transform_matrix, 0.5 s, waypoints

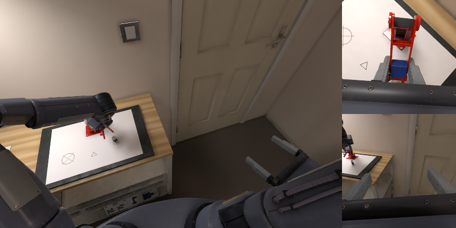R 231 -336 273, 90 39 -19, 41 -91 9, 110. L 537 230 126, 33 37 -87, 76 -65 1, 32. Base. Camera 47 -13 739, 62 -11 -77, -17 -98 0
right matrix: 0.141 0.408 0.902 0.231 0.155 -0.909 0.386 -0.336 0.978 0.085 -0.191 0.273; gripper: 0.110
left matrix: 0.567 0.756 0.327 0.537 0.659 -0.655 0.370 0.230 0.493 0.006 -0.870 0.126; gripper: 0.032
base: 0.000 0.000 0.000

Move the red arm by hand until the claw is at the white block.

right matrix: 0.140 0.408 0.902 0.231 0.155 -0.909 0.387 -0.336 0.978 0.086 -0.190 0.273
left matrix: 0.454 0.785 0.422 0.530 0.573 -0.620 0.536 0.213 0.682 -0.001 -0.731 0.094; gripper: 0.026
